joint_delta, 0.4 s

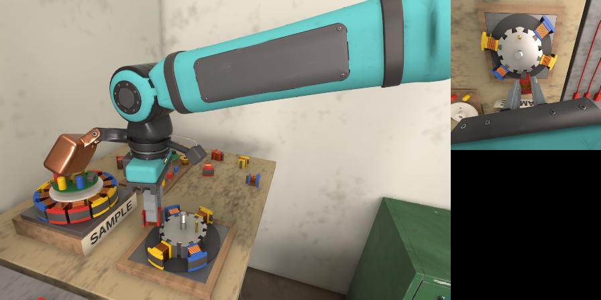R joints -11 -10 117 0 73 -20, 535 94 90, 0 0 -100, -52 85 0, 20. Base. Camera 215 364 408, 49 -77 -42, -83 -56 6

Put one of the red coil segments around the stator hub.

R499501501500497501480 B500500500
